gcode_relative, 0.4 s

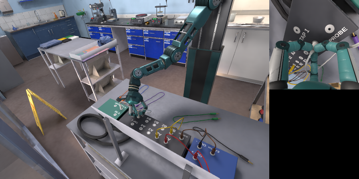R 635 -150 891, 17 25 -95, -98 -5 -19, 7, tips 0 -13 136, 8 4 134, -12 7 136. Base. Camera 1043 224 1503, -59 -54 -60, -59 79 -12

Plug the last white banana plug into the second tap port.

G91 G1 X1.5 Y-0.2 Z8.1 A0.0 B0.0 C0.0 S0.0
